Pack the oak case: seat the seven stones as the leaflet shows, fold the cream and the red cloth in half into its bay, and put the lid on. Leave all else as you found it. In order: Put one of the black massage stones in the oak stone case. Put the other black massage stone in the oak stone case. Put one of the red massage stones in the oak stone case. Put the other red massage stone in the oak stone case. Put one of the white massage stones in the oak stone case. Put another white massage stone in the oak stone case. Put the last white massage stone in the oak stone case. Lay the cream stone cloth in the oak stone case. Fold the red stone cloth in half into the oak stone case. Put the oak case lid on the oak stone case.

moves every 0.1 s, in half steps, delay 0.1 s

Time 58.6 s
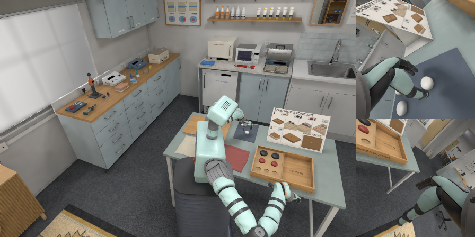C534 R634773426500600500597500526081t513490603i518589604m503590605e561730360 L638806638500600500400500495053t513493605i517428605m503428605e548770604

L497536496t500495500i500505500m500505500
L495524496t500495500i500505500m500505500
L497510496i500505500m500506500
L497502496t500496500i500505500m500506500
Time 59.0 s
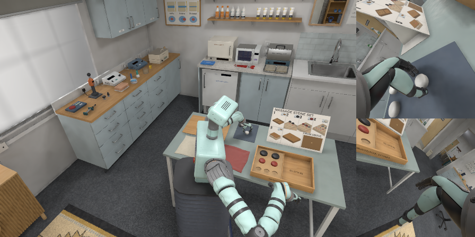C534 R634773426500600500597500526081t513490603i518589604m503590605e561730360 L638814638500600500400500495041t513488605i517434605m503434606e549772602

Lt500496500i500505500m500506500
Lt500496500i500505500m500506500
Lt500495500i500506500m500506500
Lt499500500i500501500m500506500
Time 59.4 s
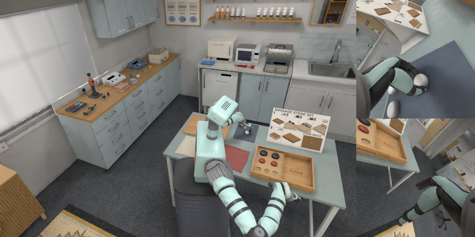C534 R634773426500600500597500526081t513490603i518589604m503590605e561730360 L638814638500600500400500495030t513484605i517440606m503441606e549772602

Lt500494499i500504499m501502499
Lt501487497i500507498m501503498
hold
L495492496
L497466496t500487497i500509498m500505498
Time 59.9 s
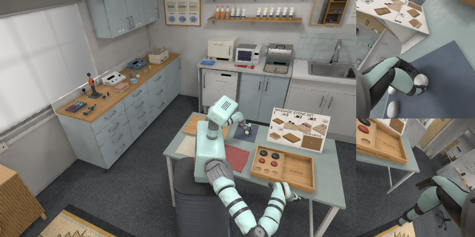C534 R634773426500600500597500526081t513490603i518589604m503590605e561730360 L638814638500600501400500495027t513482604i518442605m504443605e549772602

L497438492m500506498e523484513
L499426473498506499500t501487497e521484512
L504430449498514499500t501486497i499510498
L507454424500524500500t502484496i499510497m500506498
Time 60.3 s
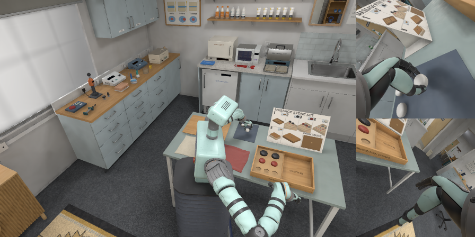C534 R634773426500600500597500526081t513490603i518589604m503590605e561730360 L638804636500600500400500497027t513482604i518442605m503443605e548770604

L509480405500532500500t502483496i499511497
L512492395498536499500
L513496391498538499500e534512483
L511498391498538499500e538514480
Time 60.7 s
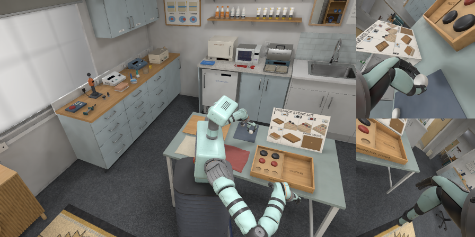C534 R634773426500600500597500526081t513490603i518589604m503590605e561730360 L641798617501600501402501518026t513482604i518443605m503443605e547770604

L511498391497536501500e540512481
L511498391499536502500
L511498391500536500500
L511498391498536499500
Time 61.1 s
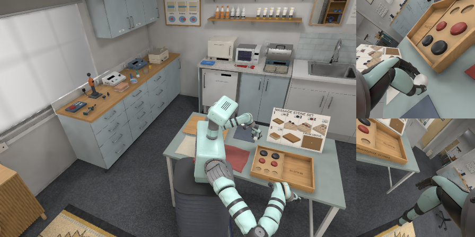C534 R634773426500600500597500526081t513490603i518589604m503590605e561730360 L644798594500600501410500544026t513482604i518443605m503443605e552773600

L511498391498536499500e556510471
L512498389498536499500e561512464
L512498389498536499500e563508465
L511498391498536499500e563504463
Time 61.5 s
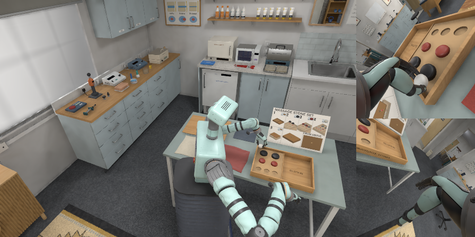C534 R634773426500600500597500526081t513490603i518589604m503590605e561730360 L647798574501600500423500564026t513482604i518443605m503443605e560775596

L511498392500536500500e566502458
L511498392500536500500e567500452
L511496391498536499500e566498449
L511496392498534499500e566494445
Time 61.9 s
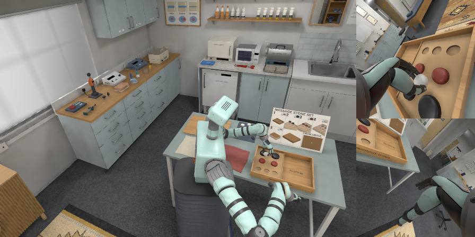C534 R634773426500600500597500526081t513490603i518589604m503590605e561730360 L650798550501600500443500582026t513482604i518443605m503443605e572776588

L511498392500534500500e566492440
L511498392500536500500e565490436
L510504399498534499500e559488435
L506524430498522499500e534496445
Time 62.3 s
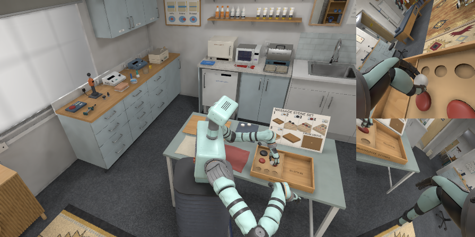C534 R634773426500600500597500526081t513490603i518589604m503590605e561730360 L653798524500600500470500595026t513482604i518443605m503443605e584775575

L501540461500512500500e512504459
L496530485
L495508496
hold
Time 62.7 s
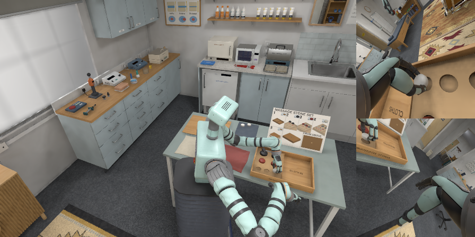C534 R634773426500600500597500526081t513490603i518589604m503590605e561730360 L655804514500600500482500598026t513482604i518443605m503443605e588776567

hold
L499512497
L500526496
L497524496
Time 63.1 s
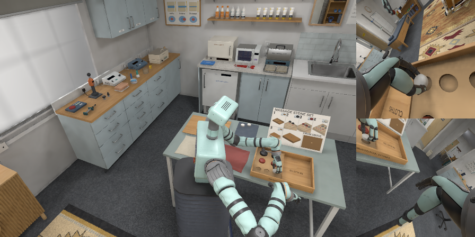C534 R634773426500600500597500526081t513490603i518589604m503590605e561730360 L655806514500600500481500598026t513482604i518443605m503443605e587776567

L496518498
hold
hold
L496500498
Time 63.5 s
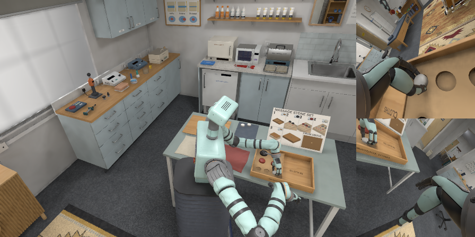C534 R634773426500600500597500526081t513490603i518589604m503590605e561730360 L655810513500600500481500598026t514482604i518443605m503444605e586777566

hold
Lt501486497i499508498m500504499
L496498498t500495499i500503499m500501499
Lt500501500i500499500m500499500
Lt500501500i500499500m500499500
